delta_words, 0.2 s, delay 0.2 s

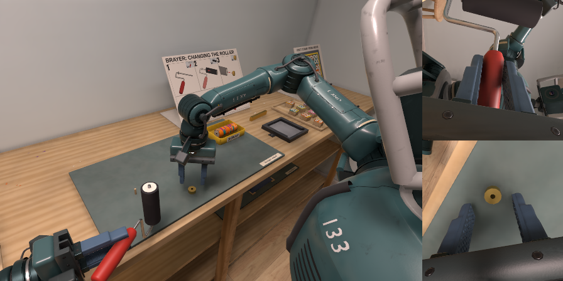R -21 440 480, 0 100 0, -100 0 2, 45. L -136 396 259, 85 -2 52, -3 -100 1, 24. Base. Camera 1301, 4 54 84, 100 -7 0

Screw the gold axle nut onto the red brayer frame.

R left 1 down 15 tipaway 0 close 8 L right 0 tipaway 0 close 15 B500500500
